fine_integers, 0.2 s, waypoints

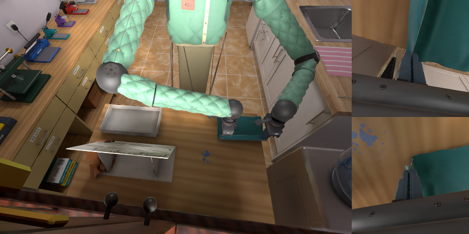R 629 186 74, 10 0 -100, -100 0 -10, 2. L 616 400 73, 10 0 -99, -99 0 -10, 2. Base. Camera 1025 19 868, -52 -10 -85, -11 99 -5
62918,18595,7443,-21664,21765,-1110,192,61638,39977,7269,-21673,21726,-1188,181,0,0,0

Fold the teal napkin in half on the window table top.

61283,18567,8189,-21285,21391,-1726,152,60060,39860,7894,-21355,21413,-1774,110,-1,1,1
